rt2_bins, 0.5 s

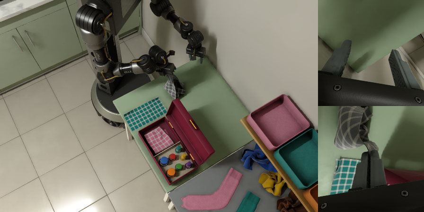R 425 -115 190, 43 0 -90, 90 1 43, 2. L 490 137 83, 17 1 -99, -98 -6 -17, 60. Base. Camera 714 -936 1753, -16 37 -91, 89 46 3

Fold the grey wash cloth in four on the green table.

0 159 136 173 107 105 178 255 128 128 128 128 128 128 115 128 128 128
